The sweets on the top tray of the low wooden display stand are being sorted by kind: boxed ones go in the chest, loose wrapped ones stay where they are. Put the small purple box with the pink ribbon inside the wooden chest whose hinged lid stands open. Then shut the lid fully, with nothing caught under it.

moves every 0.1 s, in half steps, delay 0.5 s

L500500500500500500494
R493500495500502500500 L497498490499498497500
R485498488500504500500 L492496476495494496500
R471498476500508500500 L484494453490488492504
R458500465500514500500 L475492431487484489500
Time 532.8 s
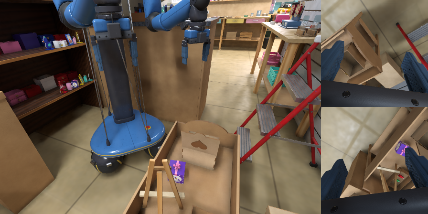C531 R464535369500600500593500537094e412500426 L535549427500600500593500537094e489510489

R451500460500516500500 L472486417487478489500
R449500459500516500500 L469482411489474489500
R455500466500512500500 L467476413490474492500
R468500477500508500500 L464472414491472495500
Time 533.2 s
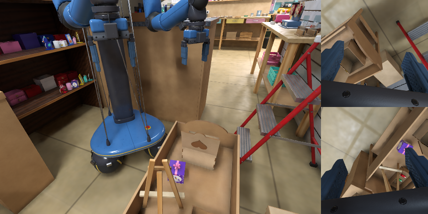C531 R461535367500600500594500535094e412500425 L534548423502600498592499540090e489510488

R483500489500506500500 L466468414493472495500
R493498497 L467466417496470499500
L465464418496470499500
R500500500 L465464418496470499500
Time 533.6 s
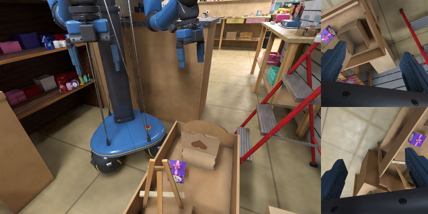C531 R450535359500600500597500523094e408500422 L527545404512599490583495556088e490509482

L465464418498470499500
L465464418498470499500
L465464418496470499500
L465464418496470499500
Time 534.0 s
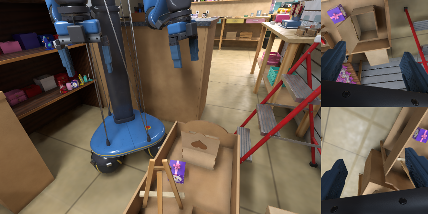C531 R447535357500600500598500520094e406500421 L519538385518598490568495574088e491505467

L466466421494472498500
L467470423493474495500
L473476436493478495500
L481482454494486498500
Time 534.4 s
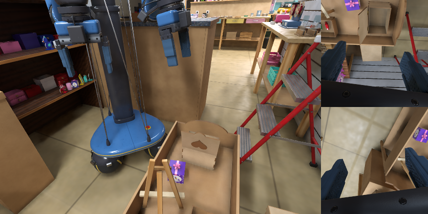C531 R447535356500600500598500520094e406500421 L511530367521598493548496587088e490497449

L490490475496492499500
L497496490
hold
hold
